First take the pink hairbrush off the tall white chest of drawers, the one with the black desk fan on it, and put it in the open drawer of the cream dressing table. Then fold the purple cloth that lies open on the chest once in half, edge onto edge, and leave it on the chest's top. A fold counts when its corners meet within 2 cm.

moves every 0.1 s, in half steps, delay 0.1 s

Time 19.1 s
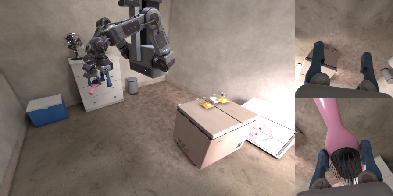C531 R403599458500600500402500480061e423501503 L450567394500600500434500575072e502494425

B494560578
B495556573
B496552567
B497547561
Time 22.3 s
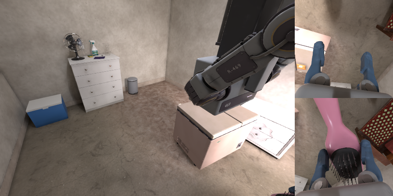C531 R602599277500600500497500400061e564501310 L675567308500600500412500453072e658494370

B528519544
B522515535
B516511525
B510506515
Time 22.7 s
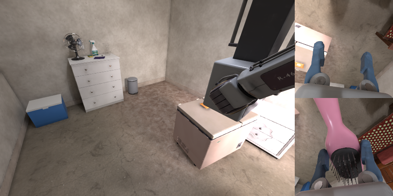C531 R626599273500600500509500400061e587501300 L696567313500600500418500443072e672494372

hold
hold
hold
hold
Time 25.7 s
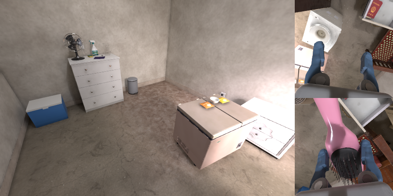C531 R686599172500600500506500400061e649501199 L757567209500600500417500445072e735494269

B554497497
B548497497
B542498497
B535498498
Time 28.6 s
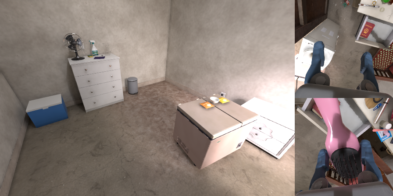C531 R703624140500600500505500400061e667524167 L773592176500600500416500446072e754516236

R500558500e500558500 L500558500e500558500
R500558500e500558500 L500558500e500558500
R500556500e500558500 L500558500e500558500
R500556500e500556500 L500558500e500558500
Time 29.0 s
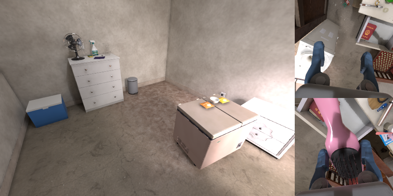C531 R703633140500600500505500400061e667533167 L773601176500600500416500446072e754525236

R500554500e498554501 L500554500e500556500
R500554500e500556500 L500554500e500556500
R500556500e500556500 L500554500e500556500
R500554500e500556500 L500556500e500556500
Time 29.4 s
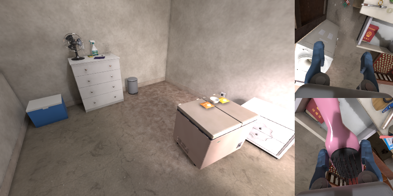C531 R703642140500600500505500400061e667542167 L773610176500600500416500446072e754534236

R500556500e500556500 L500558500e500556500
R500554500e498554501 L500556500e500556500
R500556500e500556500 L500556500e500556500
R500556500e500556500 L500554500e500556500
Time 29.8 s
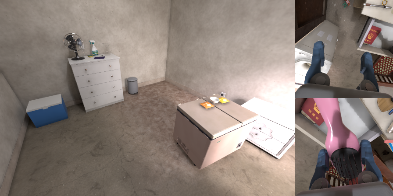C531 R703651140500600500505500400061e667551167 L773619176500600500416500446072e754543236

R500554500e500556500 L500554500e500556500
R500552500e498554501 L500552500e498556501
R500546500e496552505 L500548500e497554502
R500538500e495544506 L500538500e497548502
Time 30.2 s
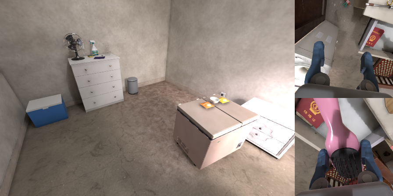C531 R703660140500600500505500400061e666560167 L773628176500600500416500446072e754552236

R500526500 L500526500
hold
hold
hold
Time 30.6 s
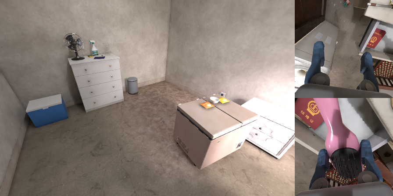C531 R703664140500600500505500400061e666566168 L773632176500600500416500446072e753558237

hold
R498504501 L500502500
R492520506
R484538512
R478552517
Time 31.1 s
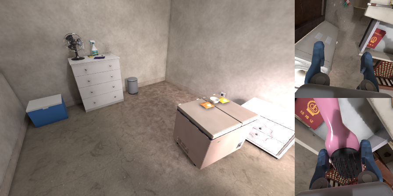C531 R702665140500600500505500400061e666566168 L773632176500600500416500446072e753558236

R475558517500502500500
R480558513
R488554507
R497552502
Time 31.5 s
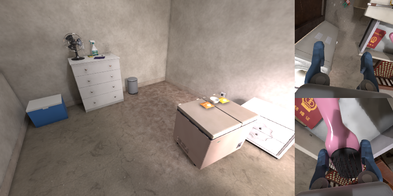C531 R699674143500600500504500400061e668569164 L773632176500600500416500446072e753559236

R501552502
R501538502
hold
R500506500
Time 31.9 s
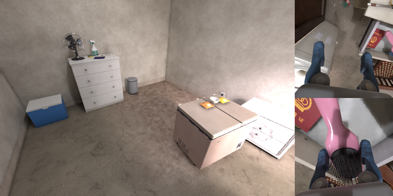C531 R698682143500600500504500400061e671574161 L773632176500600500416500446072e753559236

hold
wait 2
R500504500
R500510500
R499514498
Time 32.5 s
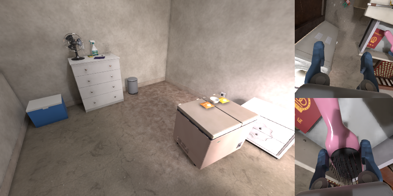C531 R698683143500600500504500400061e671575160 L773632176500600500416500446072e753559236

R500514497
R500514497500502500500
R500514500
R500514500
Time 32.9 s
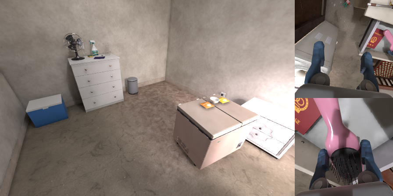C531 R698685143500600500504500400061e672577159 L773632176500600500416500446072e753559236

R500516500
R500516500
R501516502
R501516502500502500500
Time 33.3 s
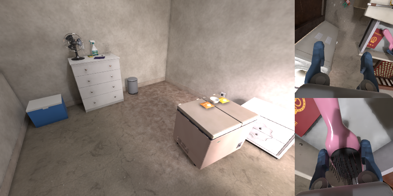C531 R698688143500600500503500400061e673579158 L773632176500600500416500446072e753559236

R501516502
R500516500500504500500
R498512494500514500500
R497510490500524500500
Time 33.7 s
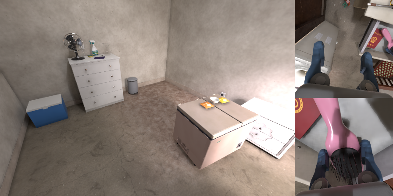C531 R699690143500600500502500400061e674581157 L773632176500600500416500446072e753559236

R496508488500534500500
R496506488500536500500
R496506488500538500500
R495506486500538500500
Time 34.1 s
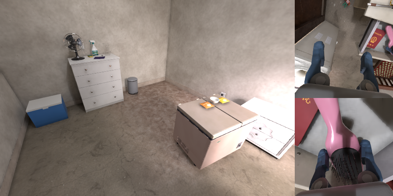C531 R698692141500600500486500401061e673582156 L773632176500600500416500446072e753559236

R495506486500538500500
R496506488500538500500
R499506488500536500500
R500506487500536500500
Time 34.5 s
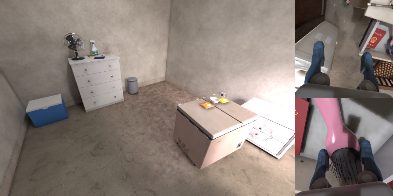C531 R697693139500600500466500406061e672584154 L773632176500600500416500446072e753559236

R499506488500530500500
R500508493500520500500
R499510496
R500510497
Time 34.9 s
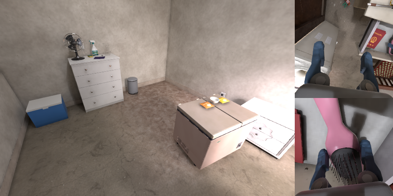C531 R697694137500600501450500413061e671586152 L773632176500600500416500446072e753559236

R500510500500502500500
R500510500
R500512500500502500500
R502512499
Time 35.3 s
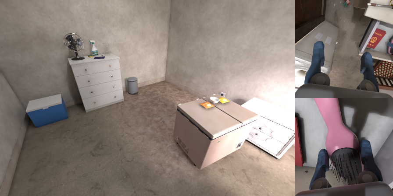C531 R697696137500600501448500414061e671587152 L773632176500600500416500446072e753559236

R503512498
R503510498499502498500
R502510499
R499510498500502500500
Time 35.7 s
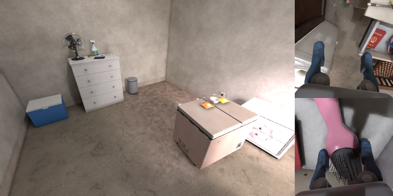C531 R697698137500600500448500415061e672589151 L773632176500600500416500446072e753559236

R497510500
R499510498500502500500
R500510500
R500510500
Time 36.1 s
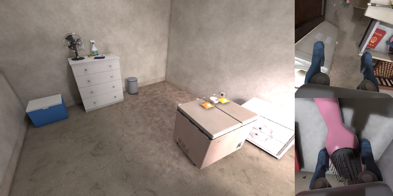C531 R697699137500600500447500415061e672590151 L773632176500600500416500446072e753559236

R500508500
R500506500
R500500500
hold
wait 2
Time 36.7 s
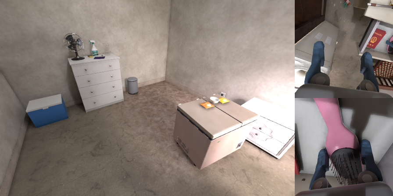C531 R697701137500600500446500416061e672591150 L773632176500600500416500446072e753559236

hold
hold
R500500500500500500514
hold
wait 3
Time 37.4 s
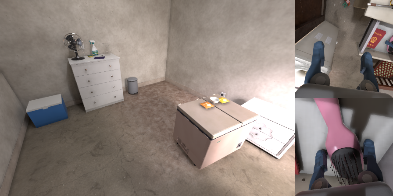C531 R697701137500600500446500416072e672591150 L773632176500600500416500446072e753559236

hold
R500484500
R500468500
R500450500
R498440501
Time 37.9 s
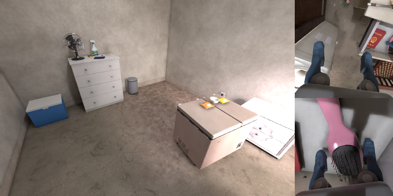C531 R697698137500600500446500416072e672589151 L773632176500600500416500446072e753559236

R500436500
R501434502
R501428502
R499420506
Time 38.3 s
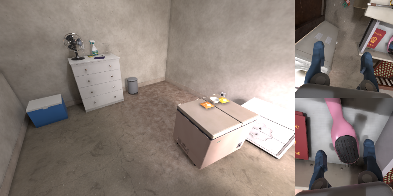C531 R697687137501600500446500416072e669582154 L773632176500600500416500446072e753559236

R499414508
R499412508
R501410512
R500414513
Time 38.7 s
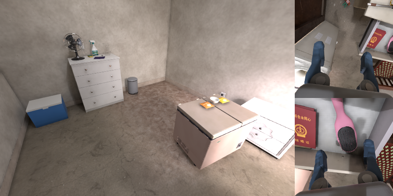C531 R697674138501600500446500416072e664572159 L773632176500600500416500446072e753559236

R500438510
R499466506
R500488503
hold
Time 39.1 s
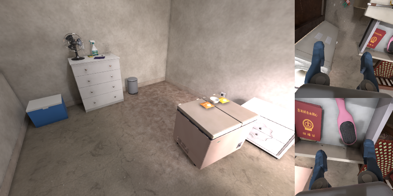C531 R697664140500600500446500416072e660566165 L773632176500600500416500446072e753559236

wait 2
R500498500 L500498500
R500492500e499492498 L500492500e500492500
R500480500e500482497 L500480500e500480500
R500468500e500468497 L500468500e500466500
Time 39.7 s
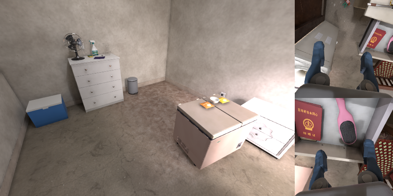C531 R697664140500600500446500416072e660565165 L773632176500600500416500446072e753558236

R500456500e500456497 L500456500e500454500
R500446500e500446500 L500444500e500446500
R500434500e498440504 L500434500e498442501
R500430500e496438505 L500430500e498440504
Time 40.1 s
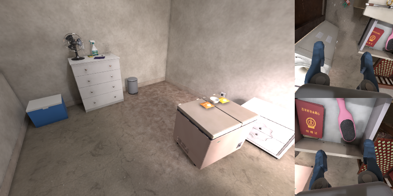C531 R697657140500600500446500416072e660559165 L773625176500600500416500446072e753552237

R500434500e498440504 L500434500e498442501
R500440500e500442500 L500440500e500442500
R500444500e502444499 L500442500e500442500
R500444500e502444499 L500442500e500442500
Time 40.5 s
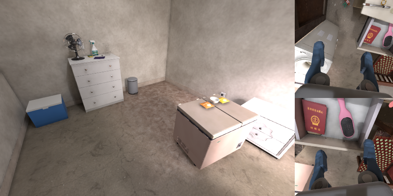C531 R697646140500600500446500416072e659549166 L773614176500600500416500446072e753542237

R500442500e500444500 L500442500e500444500
R500444500e500444500 L500444500e500444500
R500442500e500444500 L500444500e500444500
R500444500e502444499 L500446500e500444500
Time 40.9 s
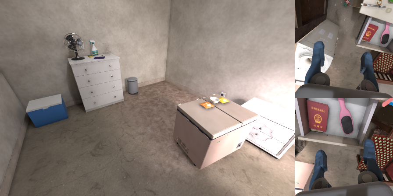C531 R697637140500600500446500416072e659540166 L773605176500600500416500446072e753533237

R500444500e502444499 L500444500e500444500
R500446500e502446499 L500446500e502444499
R500446500e502446499 L500444500e500444500
R500444500e502444499 L502444499e500444500
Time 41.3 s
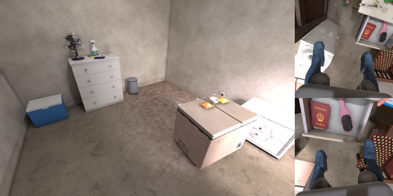C531 R697628140500600500446500416072e659531166 L773596176500600500416500446072e753524237

R500444500e502444499 L500444500e499444498
R500442500e500444500 L500442500e500444500
R500446500e502446499 L500446500e500444500
R500444500e500444500 L500444500e500444500
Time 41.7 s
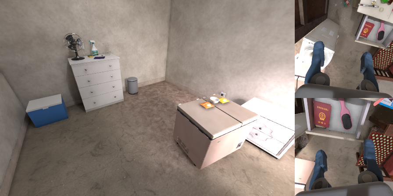C531 R697619140500600500446500416072e659522166 L773587176500600500416500446072e753515237

R500444500e502444499 L500444500e500444500
R500444500e500444500 L500444500e500444500
R500446500e502446499 L500446500e502444499
R500454500e504448495 L500454500e502446496
